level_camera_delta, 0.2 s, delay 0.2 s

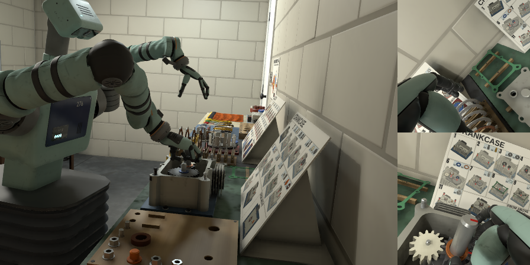R -16 280 1020, 24 88 41, 91 -6 -40, 26, tips 13 12 90, 13 66 92, 5 37 62. L -16 110 1352, 0 100 0, -99 0 12, 81, tips 13 10 103, 18 -89 104, 3 -90 105. Camera 1241, 1 18 98, 100 -6 0

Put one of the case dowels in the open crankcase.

R500457500500500500501t500500500i500500500m500500500 L500500500
